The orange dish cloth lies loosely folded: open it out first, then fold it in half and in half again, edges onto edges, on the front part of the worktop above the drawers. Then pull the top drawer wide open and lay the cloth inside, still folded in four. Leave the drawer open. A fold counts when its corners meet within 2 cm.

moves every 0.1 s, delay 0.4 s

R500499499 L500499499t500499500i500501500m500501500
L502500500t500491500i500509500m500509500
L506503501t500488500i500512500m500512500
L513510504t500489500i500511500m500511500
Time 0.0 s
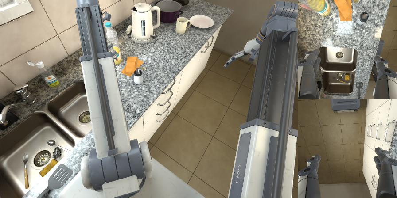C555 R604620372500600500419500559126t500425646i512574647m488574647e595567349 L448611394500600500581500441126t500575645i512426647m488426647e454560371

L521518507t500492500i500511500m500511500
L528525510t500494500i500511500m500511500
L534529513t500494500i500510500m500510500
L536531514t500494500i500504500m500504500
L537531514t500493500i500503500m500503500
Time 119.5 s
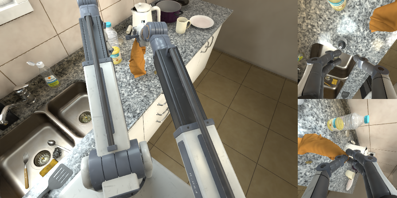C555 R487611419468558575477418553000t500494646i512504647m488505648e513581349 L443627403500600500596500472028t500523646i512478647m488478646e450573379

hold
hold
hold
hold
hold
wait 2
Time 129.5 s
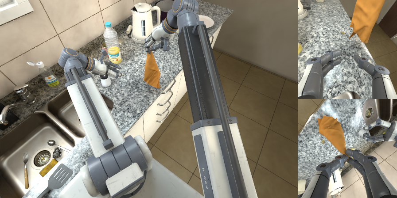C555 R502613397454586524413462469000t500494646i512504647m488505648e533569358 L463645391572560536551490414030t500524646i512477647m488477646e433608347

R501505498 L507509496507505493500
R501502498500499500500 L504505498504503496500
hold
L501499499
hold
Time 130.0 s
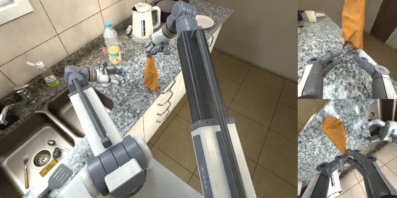C555 R503618397455587523413464465000t500494646i512504647m488505648e533572358 L468651389585539535538499408030t500524646i512477647m488477646e430623346

hold
hold
hold
hold
hold
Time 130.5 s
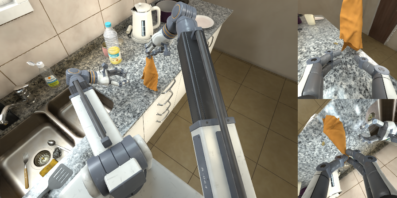C555 R503619396455587522414464465000t500494646i512504647m488505648e533573359 L468652389586538534537500407030t500524646i512477647m488477646e430624347

hold
hold
hold
hold
hold
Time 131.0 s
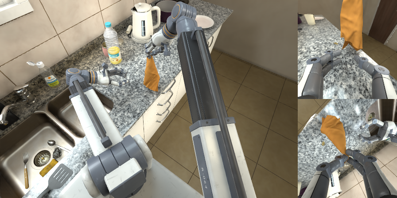C555 R503619396455587522414464465000t500494646i512504647m488505648e533573359 L468652389586538534537500407030t500524646i512477647m488477646e430624347

hold
hold
hold
hold
hold
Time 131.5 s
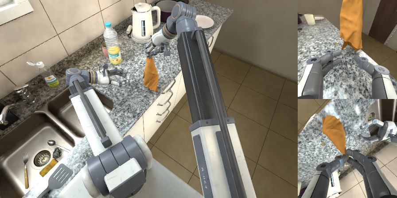C555 R503619396455587522414464465000t500494646i512504647m488505648e533573359 L468652389586538534537500407030t500524646i512477647m488477646e430624347

hold
hold
hold
hold
hold
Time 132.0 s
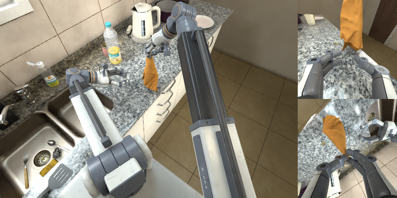C555 R503619396455587522414464465000t500494646i512504647m488505648e533573359 L468652389586538534537500407030t500524646i512477647m488477646e430624347

hold
hold
hold
hold
hold
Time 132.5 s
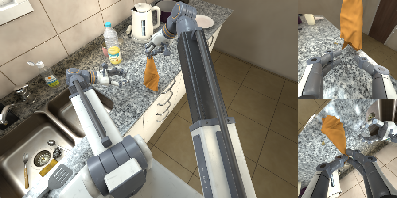C555 R503619396455587522414464465000t500494646i512504647m488505648e533573359 L468652389586538534537500407030t500524646i512477647m488477646e430624347

hold
hold
hold
hold
hold
hold
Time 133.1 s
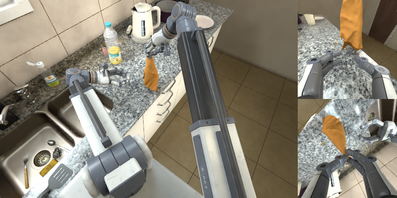C555 R503619396455587522414464465000t500494646i512504647m488505648e533573359 L468652389586538534537500407030t500524646i512477647m488477646e430624347

hold
hold
hold
hold
hold
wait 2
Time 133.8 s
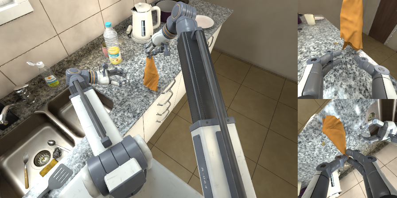C555 R503619396455587522414464465000t500494646i512504647m488505648e533573359 L468652389586538534537500407030t500524646i512477647m488477646e430624347

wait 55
L506501502
L511505505500499500500
R501499499 L519510510
L525513514500498501500
L529515517500497501500
L529515517500497501500
L525513515
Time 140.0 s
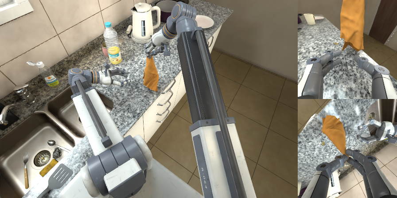C555 R503619396455587522414464465000t500494646i512504647m488505648e533573359 L472654391586538535538500407030t500524646i512477647m488477646e433626348

L521510511500498501500
L518508508
L516506506500499500500
L515506506
L514505506
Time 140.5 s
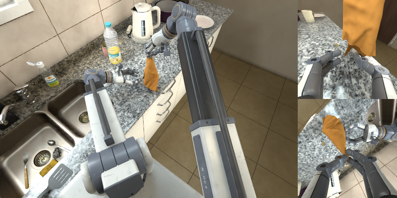C555 R503619396455587522414464465000t500494646i512504647m488505648e533573359 L484661399584539538541500409030t500524646i512477647m488477646e442631353

L514505505
L512504504
L508502502
hold
hold
